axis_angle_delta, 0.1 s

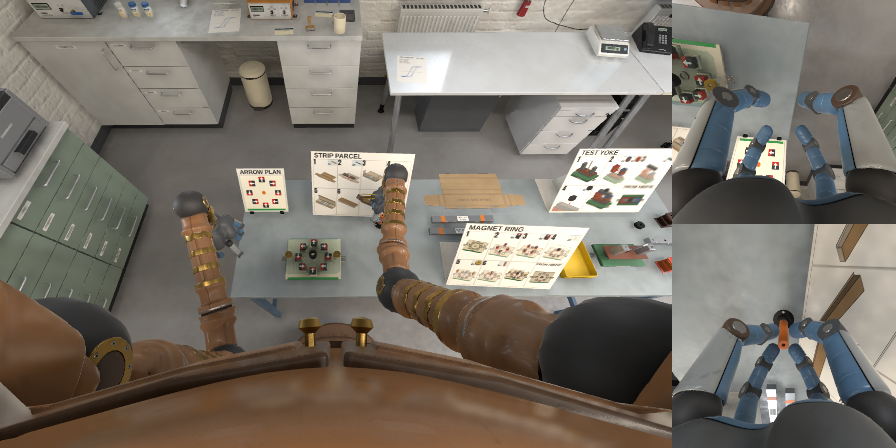R 654 -199 86, 0 0 -100, 71 -71 0, 27, tips 0 -23 179, 24 0 179, 0 23 179, -23 0 179. L 465 383 208, 0 0 -100, -78 62 0, 60, tips 0 40 179, 40 0 179, 0 -40 179, -40 0 179. Base. Head 0 63. Camera 99 1 1106, 45 0 -89, 0 -100 0

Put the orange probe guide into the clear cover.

right position: 0.0 0.0 0.0; gripper: 1.8; thumb: 0.0 0.4 0.0; index: -0.5 0.0 0.0; middle: 0.0 -0.5 0.0; ring: 0.5 0.0 0.0
left position: 0.0 0.0 0.0; gripper: 6.0; thumb: 0.0 0.0 0.0; index: 0.0 0.0 0.0; middle: 0.0 0.0 0.0; ring: 0.0 0.0 0.0
base: 0.0 0.0 0.0
